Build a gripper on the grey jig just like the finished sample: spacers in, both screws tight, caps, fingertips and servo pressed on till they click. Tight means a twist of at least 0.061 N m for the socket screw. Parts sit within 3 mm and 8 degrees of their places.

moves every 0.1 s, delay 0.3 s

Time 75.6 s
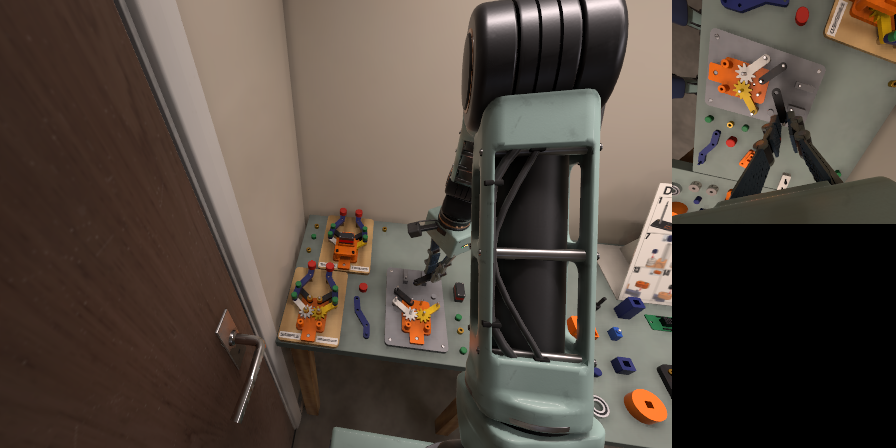C547 R560662364500600501457499590013e539522313

R500507500
hold
hold
hold
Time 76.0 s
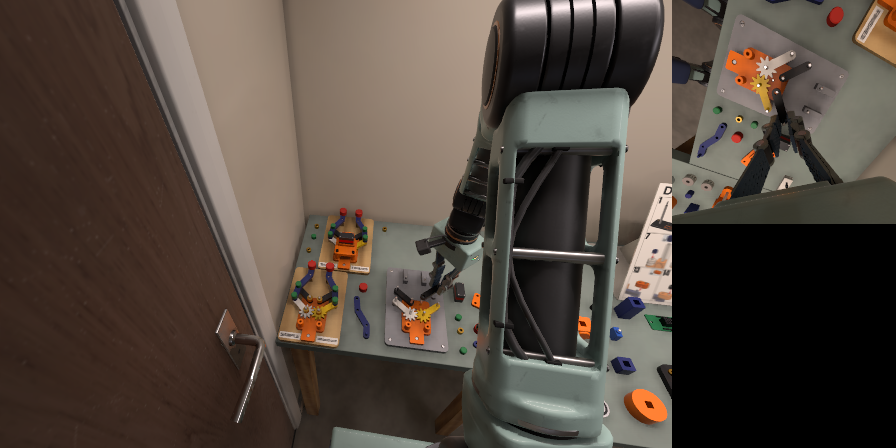C547 R563665357500600500445500584013e542522313

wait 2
R500501500
R501502500
R501503500
R500503500501499500500
R500504500
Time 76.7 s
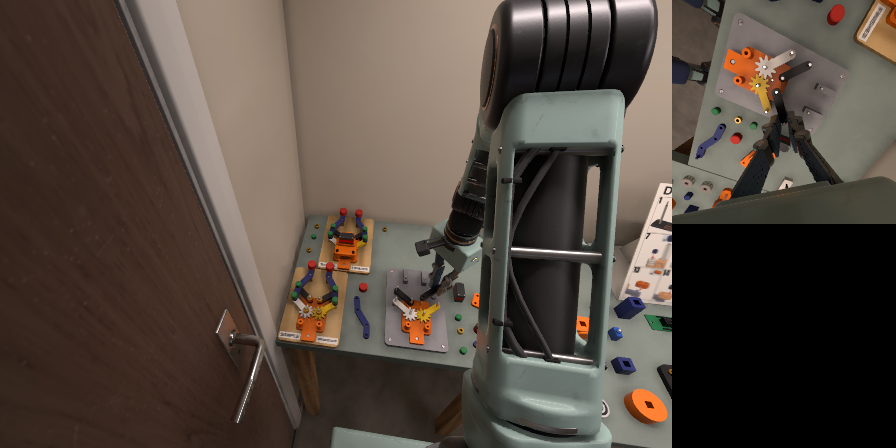C547 R563665357500600500446500584013e542523313

R500505500500500500500
R500506500
R500505501
R500505500
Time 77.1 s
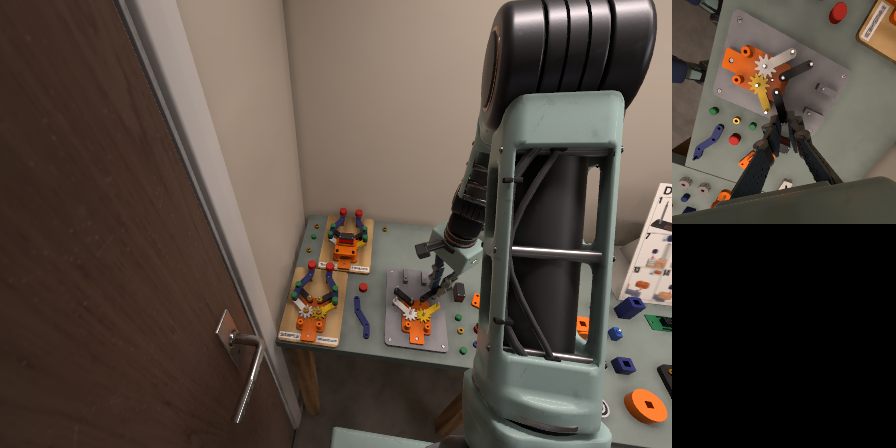C547 R563667357500600500445500583013e543523314

R500505500
R500506500
R500505500
R500504500
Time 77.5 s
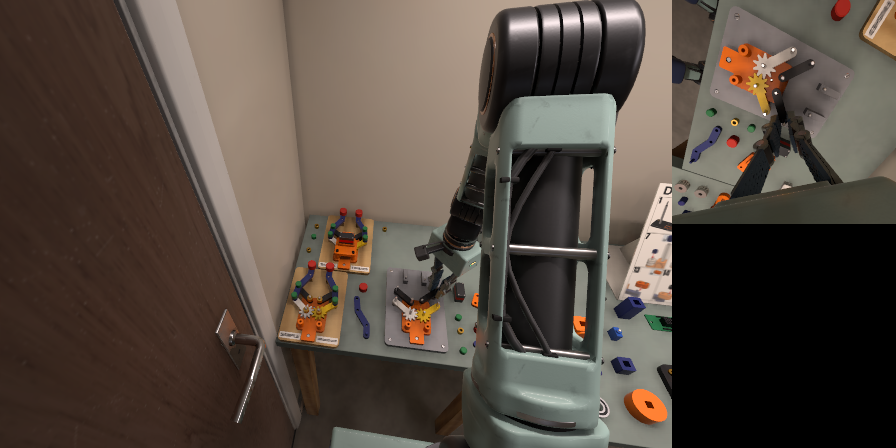C547 R563669357500600500445500584013e543525316

R500503500
R500503500
R500503500
hold
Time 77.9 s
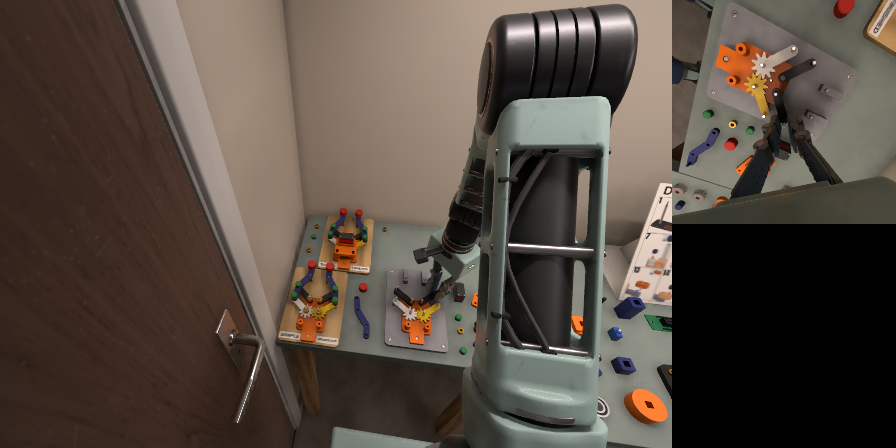C547 R563671357500600500445500584013e543526317

R500501500
hold
hold
R500501500500500500514
R500501500500500500505
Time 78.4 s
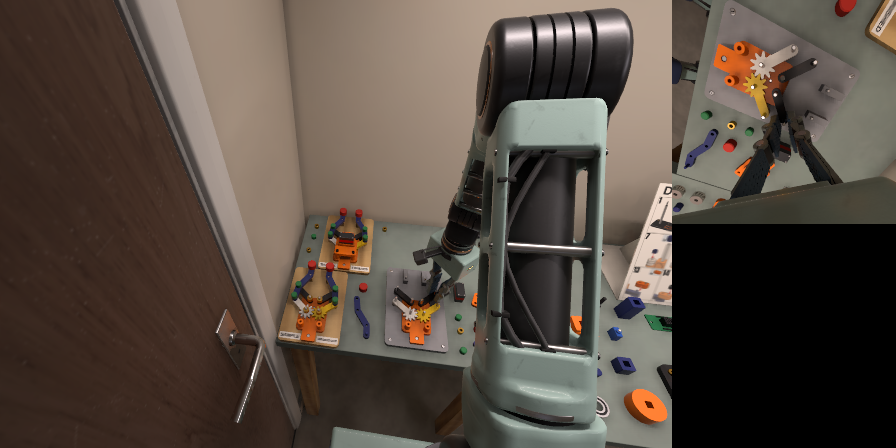C547 R563673357500600500445500584013e544527317

hold
hold
hold
hold
hold
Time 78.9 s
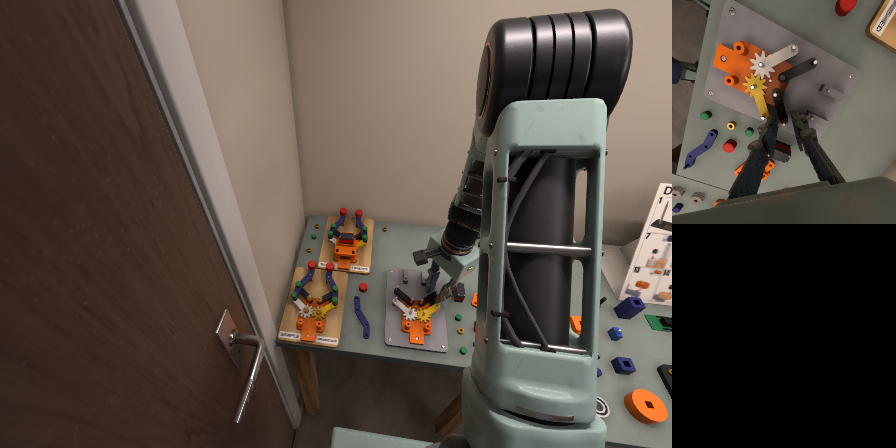C547 R563673357500600500445500584026e544527317

hold
hold
R500493500
R500485499
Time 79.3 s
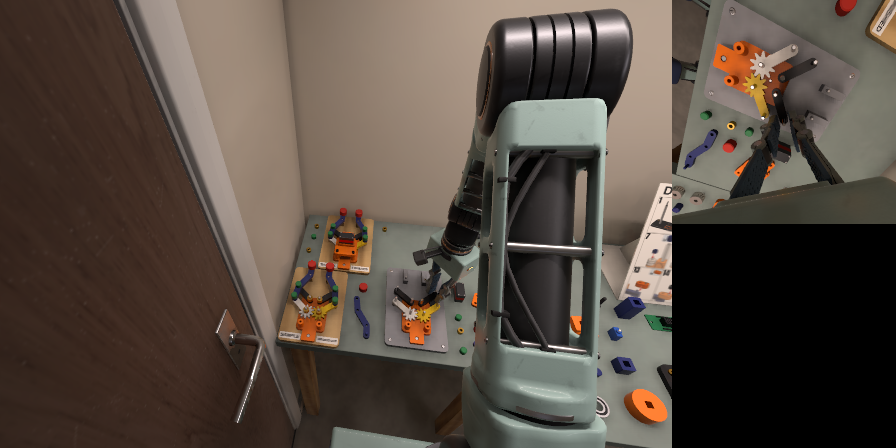C547 R563673357500600500445500584018e544527317

R502478497500502500500
R505476495500506500504
R509482490500511500500
R513490484499516500500
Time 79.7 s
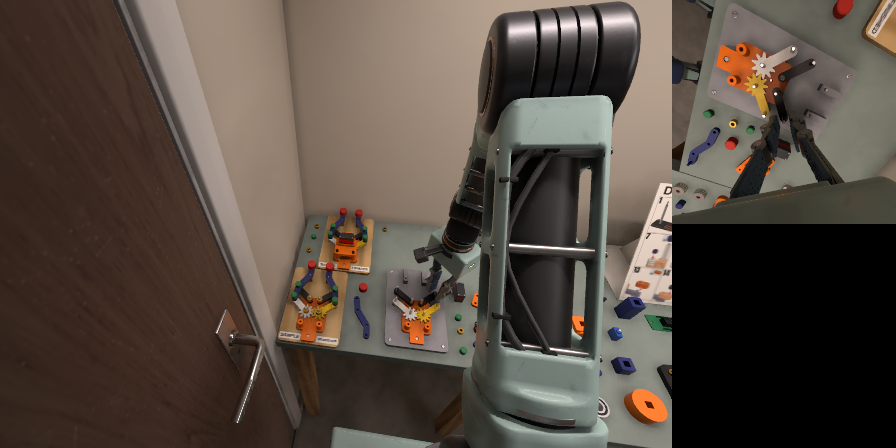C547 R563670357500600500445500584018e543525315

R515497482499518500500
R516501482500518500500
R516502482500518500500
R516501482500518500500
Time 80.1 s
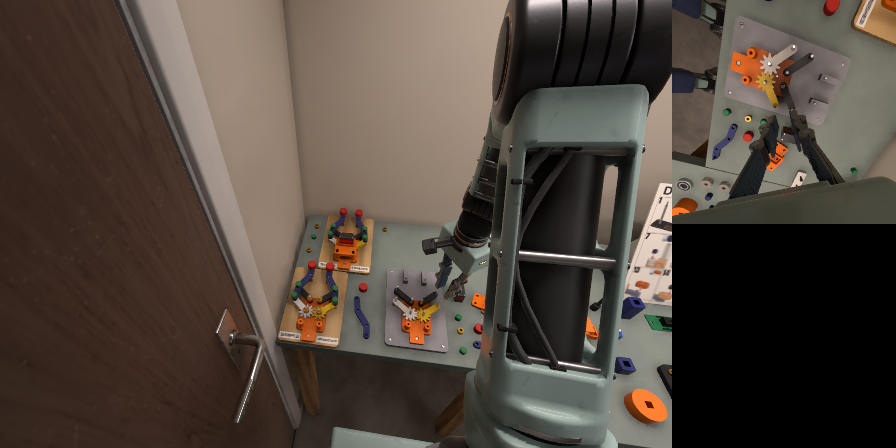C547 R566662354500600500456499590022e542519310

R515501483500518500500
R516501482500518500500
R516501482499518500500
R515501483499518500504
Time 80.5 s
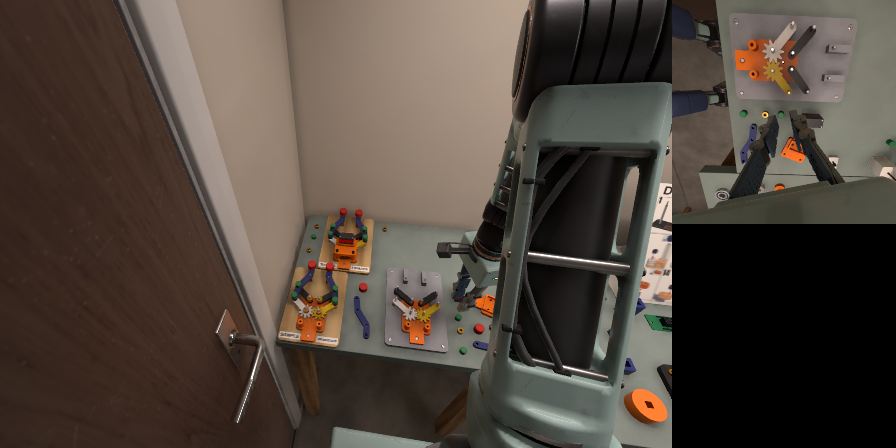C547 R574662345500600500485499599022e545518308

R514502483500518500500
R514502482500518499500
R515501483500518499500e502500500
R515501483500518500500
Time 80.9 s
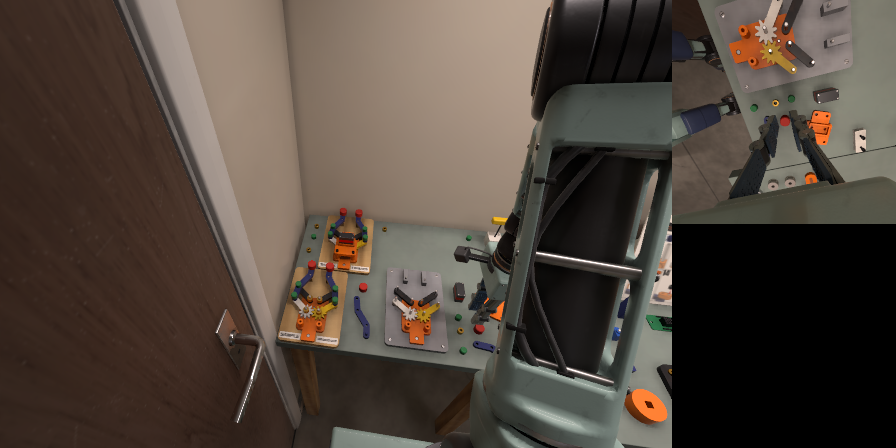C547 R581663338499600500513500599022e548517307

R515501483500518500500
R515503482499518500500
R513511483499516500500
R512519485500514500500
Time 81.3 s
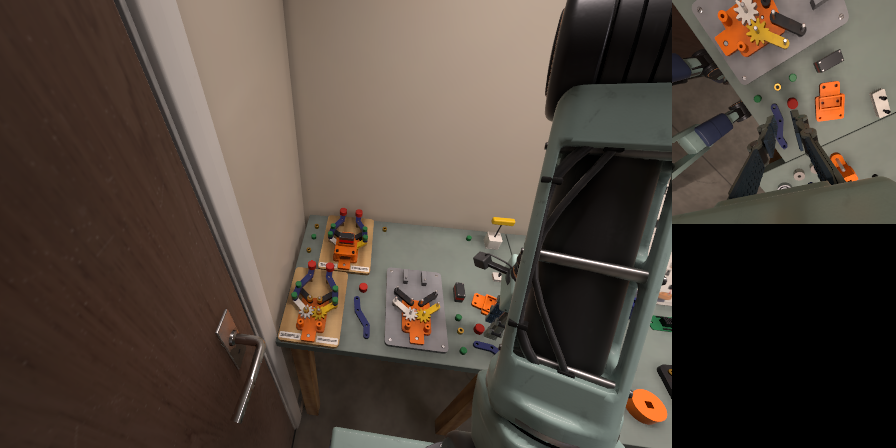C547 R587663330500600501540499592026e550517306

R508524491500509500500
R502523497
R500519500
R500514500
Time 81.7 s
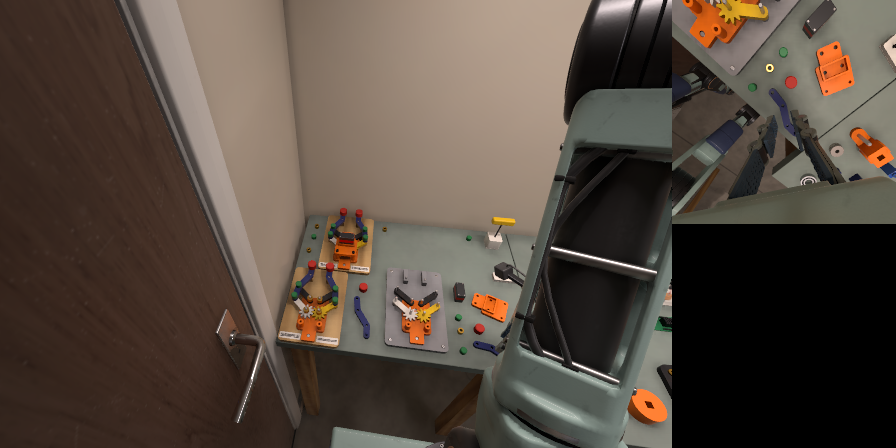C547 R593668323500600500561500579026e556520308

R500507500
hold
hold
hold
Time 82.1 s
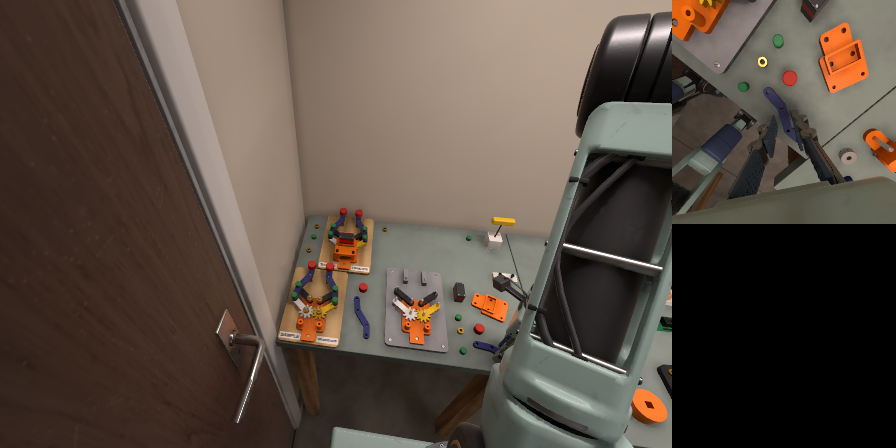C547 R594676322500600500563500577026e563525311

hold
R500501500
R500501500500500500482
hold
hold
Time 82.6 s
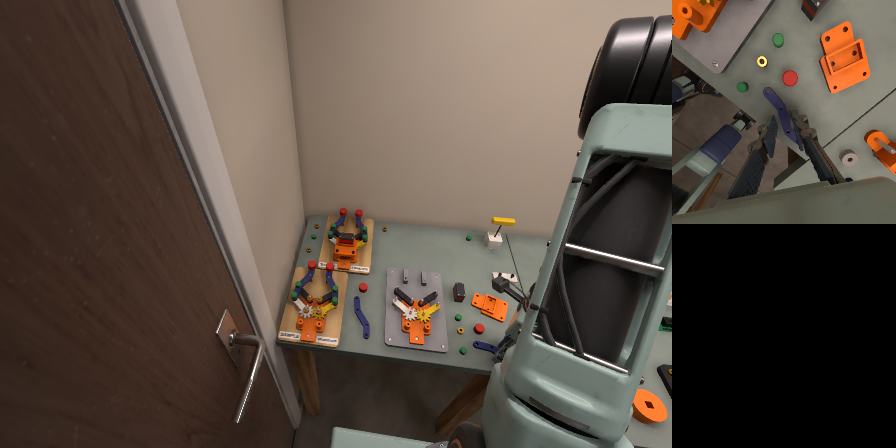C547 R594677322500600500563500578026e563525311

hold
R500501500
hold
hold
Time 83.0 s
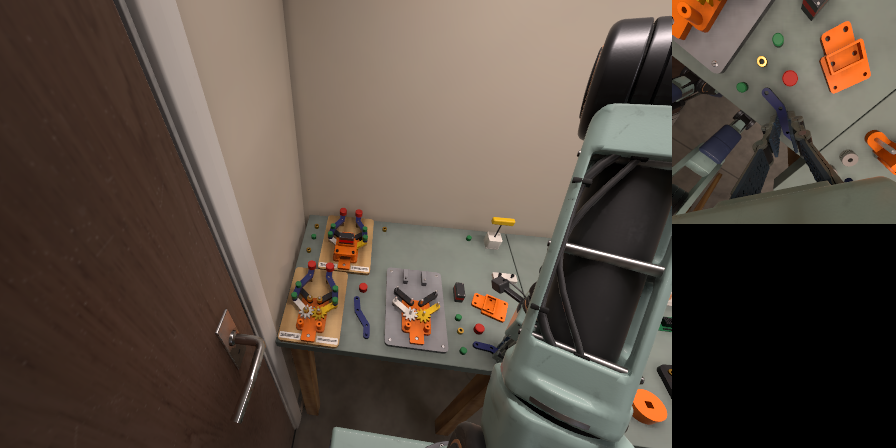C547 R594677322500600500563500578014e564525312

R500501500500500500504
hold
hold
hold
hold
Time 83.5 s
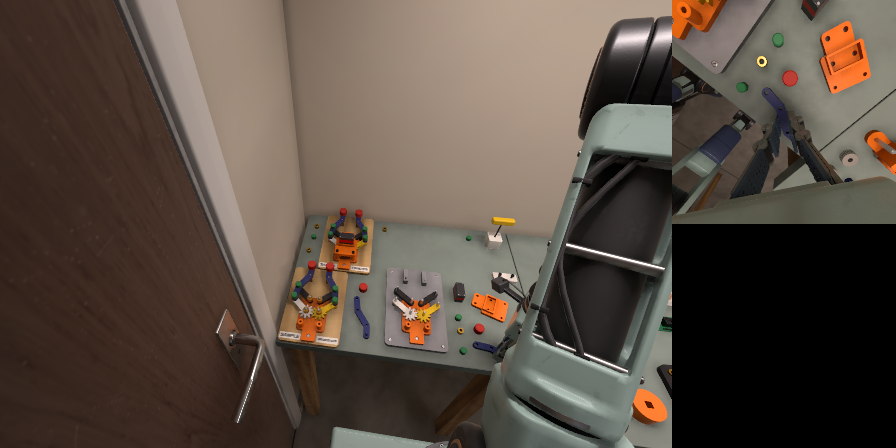C547 R594677322500600500563500578014e564525312

R500494500
R500487500
R500478500
R500473501
R496470504500496500500
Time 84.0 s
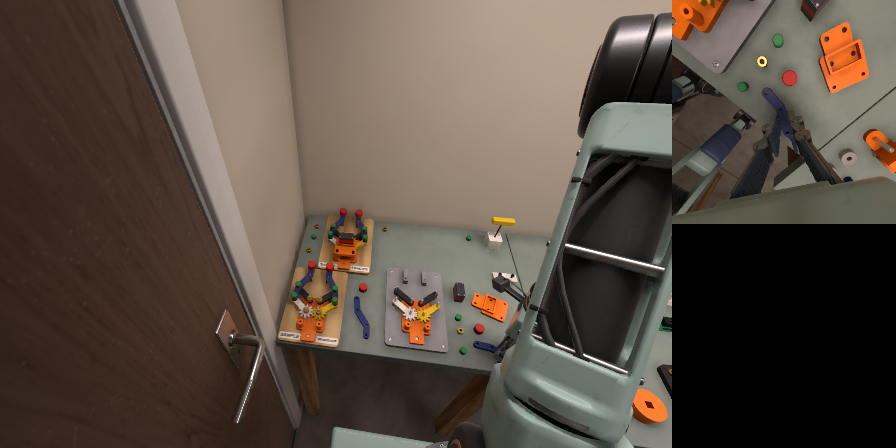C547 R594675322500600500563500577014e563525311

R491472508499492500500
R486481512499487500500
R482493515499484500500
R480499516500483500500
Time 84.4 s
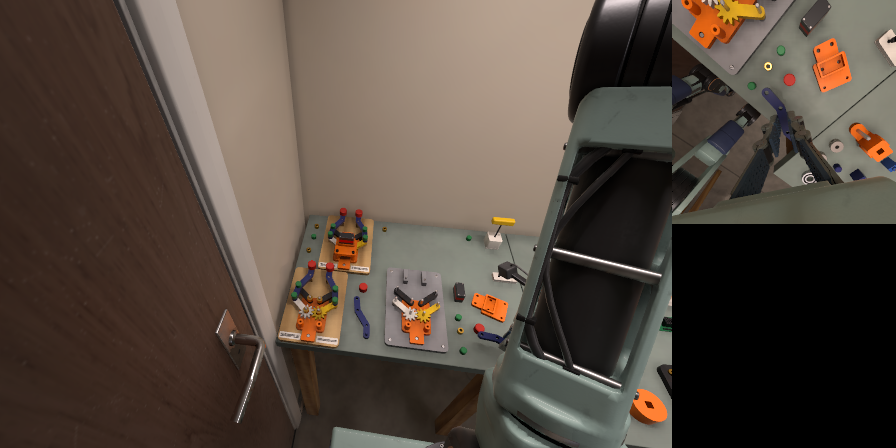C547 R593664323500600501560499580014e555518306

R480500517500483500500
R481500517501482500500
R481500516500482501500
R481499516500483501500
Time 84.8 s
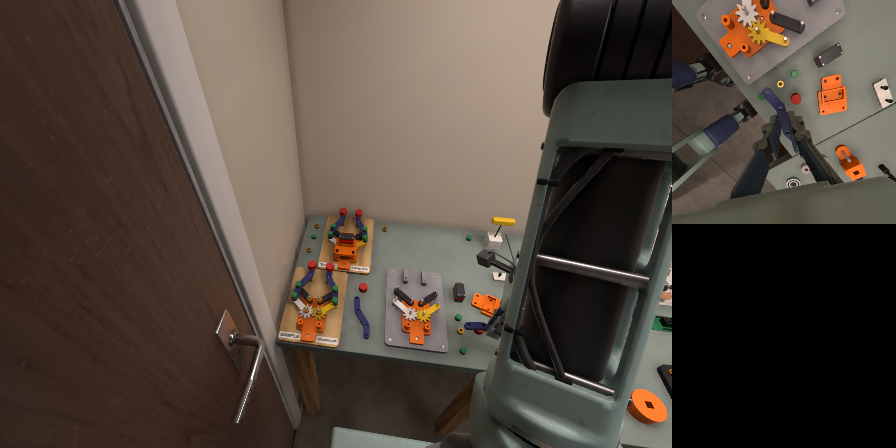C547 R586660328500600500543500590014e547515303

R480500516500483500500
R480500517501483500500
R481500516501483500500
R481500516500483501500
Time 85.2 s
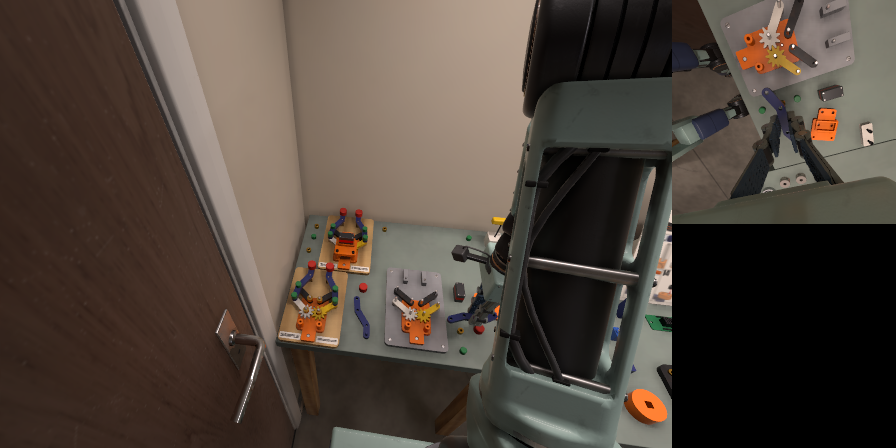C547 R578660335500600500517500598014e544515304

R481500516500483501500
R481500516500483500500
R481500516500482500500
R480500517500482500500
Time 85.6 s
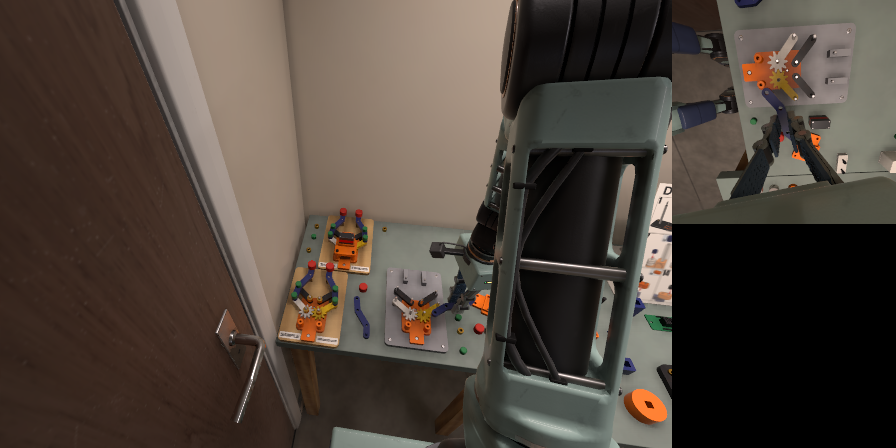C547 R569660343500600500491500600014e541516305

R480500516500483500500
R481500516501483500500
R481500517501483500500
R481500516500483500500
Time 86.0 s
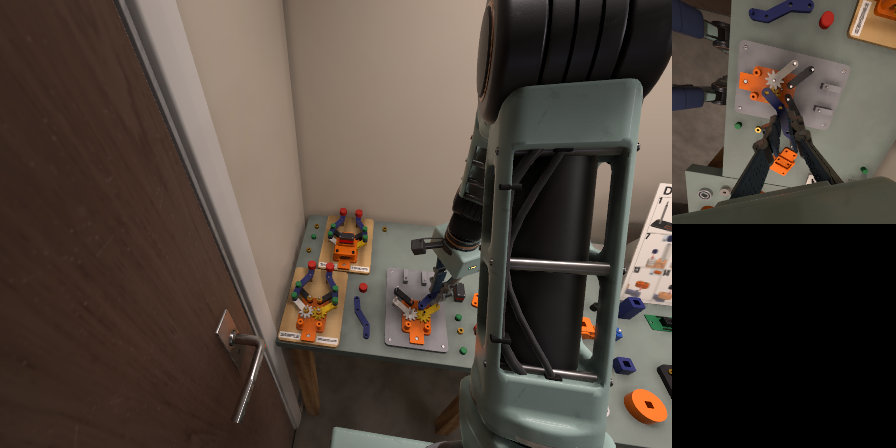C547 R559660350500600500462500593014e537517307

R480500516500483501500
R481500515500483501500
R482501515501484500500
R485505513501486500500
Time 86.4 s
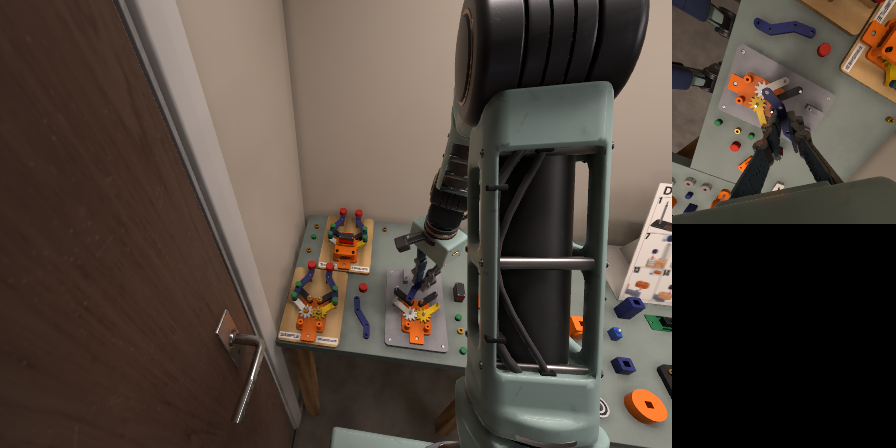C547 R551660357500600500439500579014e535519308

R488509509500490500500
R494512506500494500500
R498511502
R500507500
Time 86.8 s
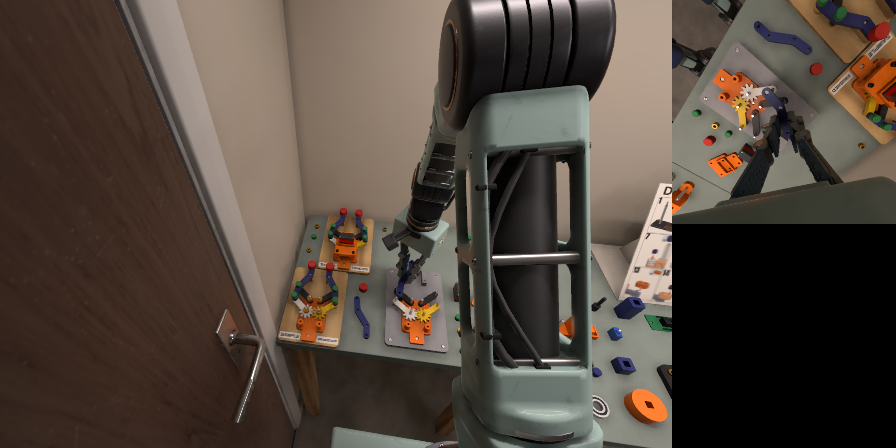C547 R544662363500600500423500564014e533521311

hold
hold
hold
hold
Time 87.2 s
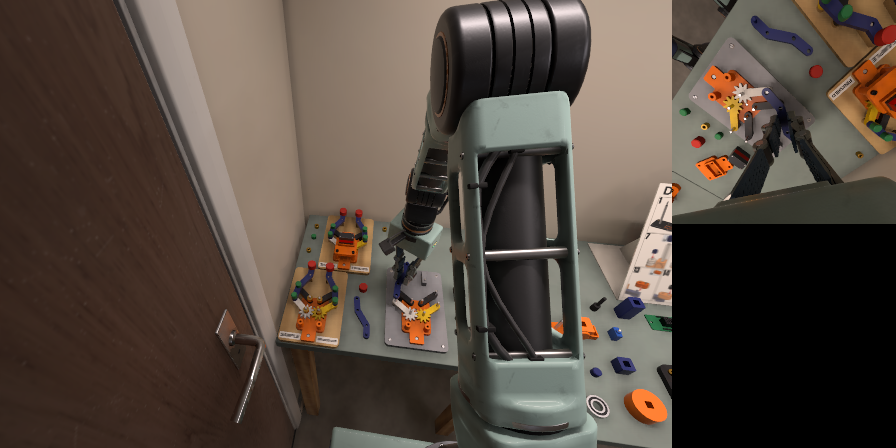C547 R542666364500600500421500561014e532524314

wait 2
R501501500
R501502500500501500500
R501503500
R500503500
R500504500
R500504500
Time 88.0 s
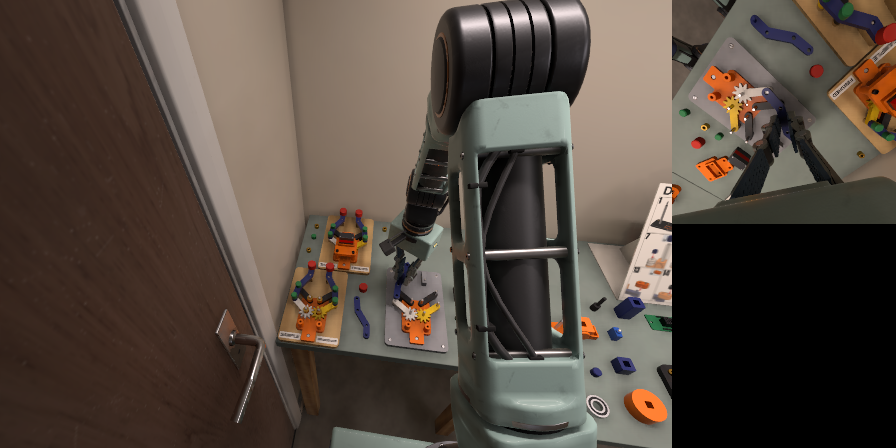C547 R543666364500600500422500562014e533524314

R500504500
R501504500
R501504500
R500503500
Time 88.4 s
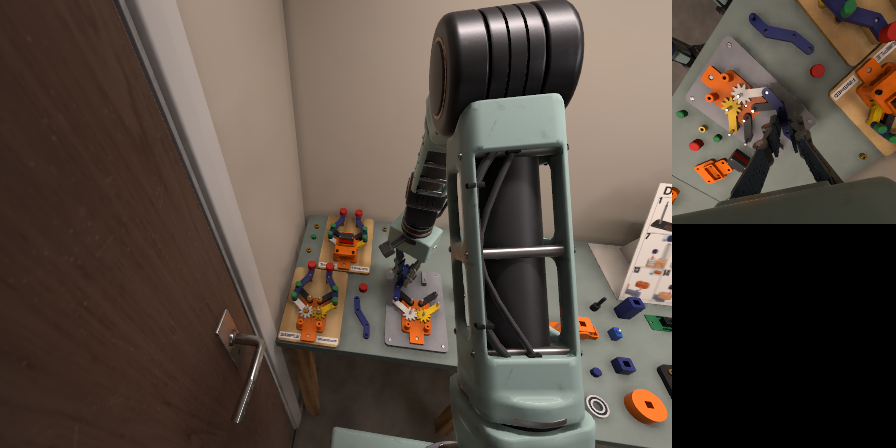C547 R543668364500600500422500562014e533525315

R500503500
R500503500
R500503500
R500503500
